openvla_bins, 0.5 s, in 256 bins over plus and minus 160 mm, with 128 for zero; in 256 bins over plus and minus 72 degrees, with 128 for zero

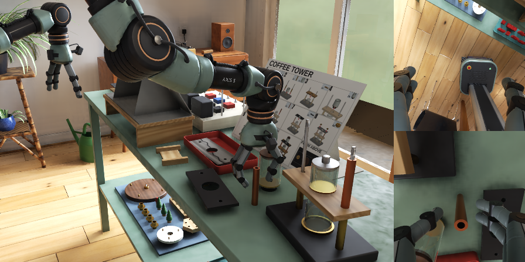R 145 113 972, 0 94 35, -96 10 -26, 49, tips 0 -34 145, 12 33 146, -12 33 146. L -425 -133 1290, 0 93 36, 77 23 -60, 126, tips 0 75 145, 12 -74 147, -12 -74 147. Base. Camera 525, 0 -93 -36

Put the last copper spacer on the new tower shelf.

129 133 129 128 128 128 100 128 128 128 128 128 128 128 128 128 128 128 128 128 128 128 255 128 128 128 128 128 128 128 128 128 128 128 128
